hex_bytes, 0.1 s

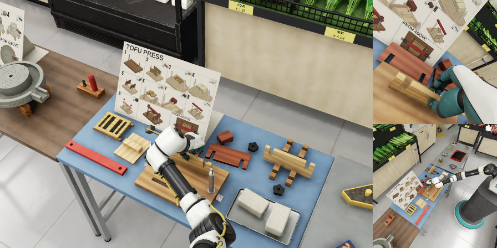R -41 1142 823, 0 100 -5, 56 4 83, 7, tips 15 36 124, 24 57 125, 6 58 125, -10 42 56, -22 42 50. Base. Camera 1228, -3 76 65, 100 4 0

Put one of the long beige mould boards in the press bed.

800800800800800800FFF7E777F82780D84D81A7FF84081A800800800800800800800800800
